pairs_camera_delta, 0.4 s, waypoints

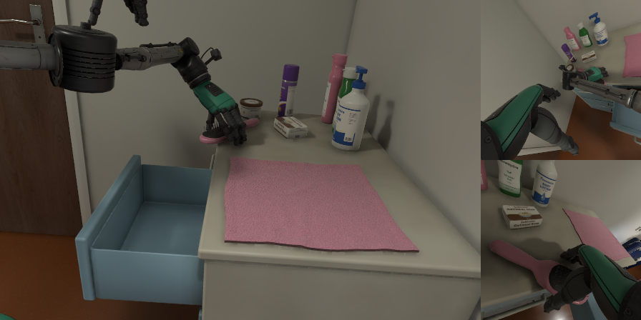R -39 -73 917, 4 84 53, 80 29 -53, 96, tips 15 -9 124, 21 102 126, 5 105 124, -12 104 122, -28 102 104. L -262 -304 759, -8 90 42, -71 25 -66, 96, tips 15 12 123, 21 -106 124, 4 -106 125, -13 -107 122, -28 -104 102. Camera 494, 8 -90 -43

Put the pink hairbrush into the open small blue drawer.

R: position x=+1 y=-1 z=-1 rotation rx=+0.5 ry=-0.4 rz=+0.9 grip=-16 thumb thumb_x=+0 thumb_y=+11 thumb_z=+0 index index_x=+0 index_y=-2 index_z=+0 middle middle_x=-1 middle_y=-9 middle_z=+1 ring ring_x=+0 ring_y=-8 ring_z=+0 little little_x=+0 little_y=-10 little_z=+4 | L: position x=+1 y=+0 z=+0 rotation rx=+0.0 ry=+0.0 rz=+0.1
